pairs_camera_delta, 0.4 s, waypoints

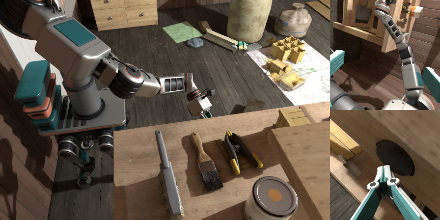R 222 107 1061, 50 86 -11, -52 20 -83, 0. L -87 -582 1137, 15 97 -20, 4 -21 -98, 144. Camera 884, -4 -69 -72

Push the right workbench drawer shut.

R: position x=+1 y=+6 z=-6 rotation rx=+0.0 ry=+0.1 rz=+0.0 | L: position x=+0 y=+0 z=+0
